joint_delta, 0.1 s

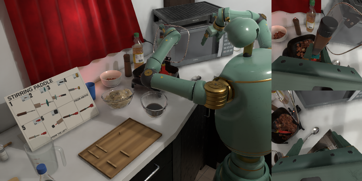R joints 127 46 -77 122 145 -136 -38, 441 -202 1194, 48 -12 -87, -26 -96 -1, 98. L joints 101 26 -66 100 83 -91 74, 615 33 1187, 74 -35 -58, -42 -91 1, 26. Torso joints 289. Base. Camera -498 1089 1801, 69 -51 -51, -63 -77 -8

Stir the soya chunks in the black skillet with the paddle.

R499501501500500500499500 L533450458483483420647474 B500500500
